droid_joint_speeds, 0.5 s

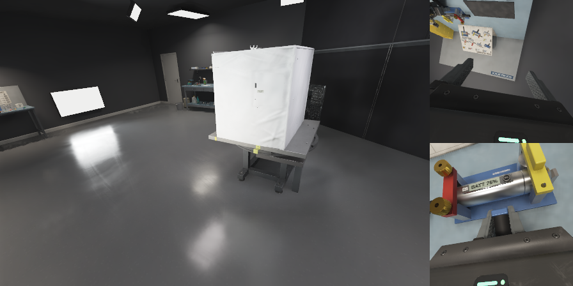R joints 67 5 -128 69 -33 -55 -16, 621 -131 23, 71 -15 -69, -21 -98 0, 28. L joints 102 116 -106 118 -30 20 71, 396 529 388, 77 -44 -45, 50 87 0, 110. Torso joints 939. Base. Camera -359 -59 746, -84 -36 -41, -37 93 -6

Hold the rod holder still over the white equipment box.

[0.00, 0.00, 0.01, -0.03, -0.01, 0.06, -0.01, 0.48, 0.00, -0.01, 0.00, 0.00, 0.00, -0.01, 0.01, 0.00, 0.000, 0.000, 0.000, 0.000]
